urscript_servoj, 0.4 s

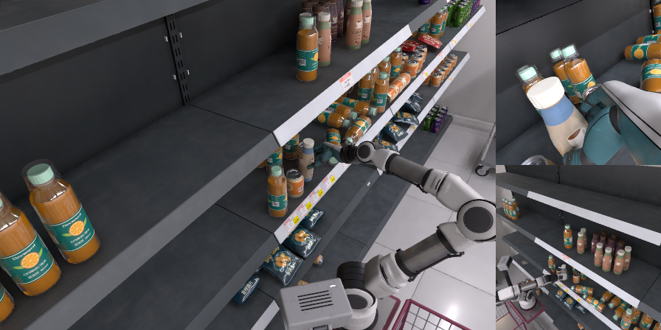R joints -24 -46 -53 127 -3 25 33, 591 -344 99, 65 54 -54, 64 -77 0, 46, tips 14 16 124, 22 77 126, 4 76 125, -12 70 122. Camera 44 597 916, 54 -59 -60, -78 -62 -9
servoj([-0.4116, -0.7961, -0.9292, 2.2215, -0.0599, 0.4305, 0.5793])
rq_move(134)
set_thumb([0.014, 0.016, 0.124])
set_index([0.022, 0.077, 0.126])
set_middle([0.004, 0.076, 0.125])
set_ring([-0.012, 0.070, 0.122])

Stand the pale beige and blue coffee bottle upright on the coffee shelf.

servoj([-0.2512, -0.8710, -0.8081, 2.1982, -0.0499, 0.5825, 0.5962])
rq_move(174)
set_thumb([0.017, 0.052, 0.114])
set_index([0.020, 0.055, 0.120])
set_middle([0.004, 0.065, 0.123])
set_ring([-0.012, 0.067, 0.121])
